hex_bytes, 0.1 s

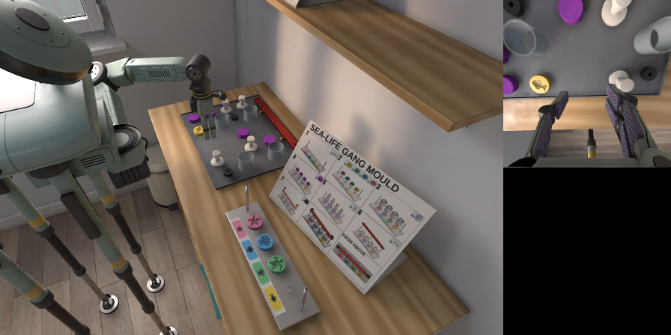R -173 742 922, 0 100 0, 38 0 -93, 63. Base. Camera 853, -1 72 70, 100 1 0

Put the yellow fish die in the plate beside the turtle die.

8076DD85D7F87FA75078F800800800
